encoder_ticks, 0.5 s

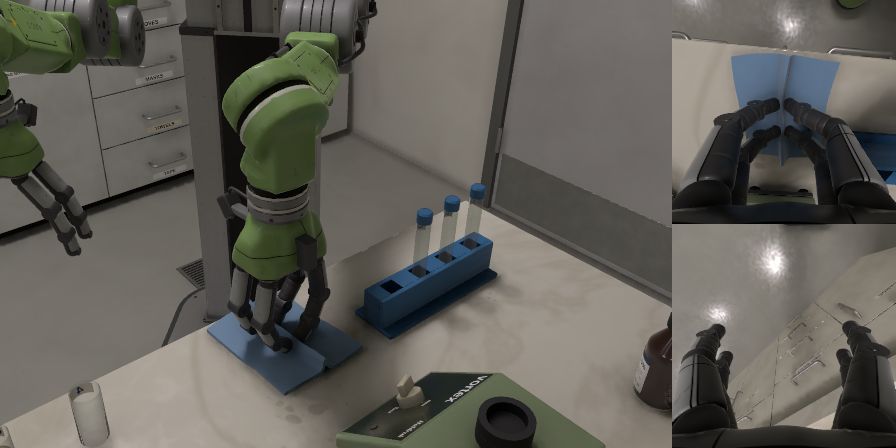R joints -4 29 72 12 120 148 34, 615 -160 957, 0 0 -100, 0 100 0, 126, tips 18 -74 147, 18 74 147, -18 74 147, -18 -74 147. L joints -2 69 12 20 44 -126 5, 720 176 928, 1 0 -100, -75 66 0, 2, tips 19 6 147, 18 -12 147, -18 -10 147, -18 8 147. Torso joints 619. Camera 1302 267 1437, -84 -5 -54, -8 100 2
2002,2374,2872,2182,3409,3734,2432,126,18,-74,147,18,74,147,-18,74,147,-18,-74,147,2025,2838,2182,2279,2549,618,2101,2,19,6,147,18,-12,147,-18,-10,147,-18,8,147,619

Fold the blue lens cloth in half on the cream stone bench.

2002,2371,2878,2181,3408,3736,2430,126,18,-74,147,18,74,147,-18,74,147,-18,-74,147,2025,2864,2212,2244,2573,580,2125,0,19,-10,139,18,12,136,-18,12,136,-18,-15,136,618
